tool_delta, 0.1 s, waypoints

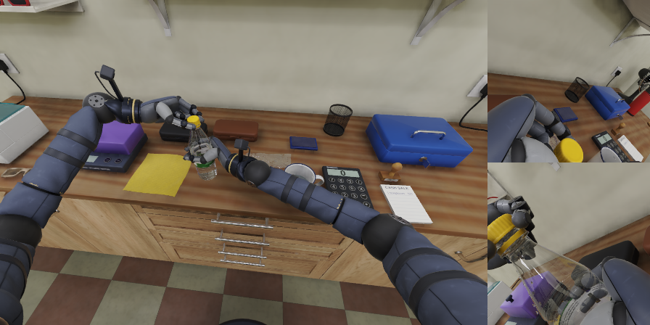R -164 427 452, -99 16 -5, -7 -8 99, 11, tips 19 22 122, 20 54 122, 5 44 123, -12 51 119, -27 63 109. L -124 318 447, 85 31 -43, -45 0 -89, 10, tips 16 -28 124, 16 -62 125, 6 -45 63, -10 -43 56, -22 -41 51. Camera 1367, 0 72 69, 100 0 0

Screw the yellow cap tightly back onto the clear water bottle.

R500499498500500500489t505539486i500482492m501493496r500500500l501498499 L499501500455500515490t499484495i502514495m500501501r500501500l500500500
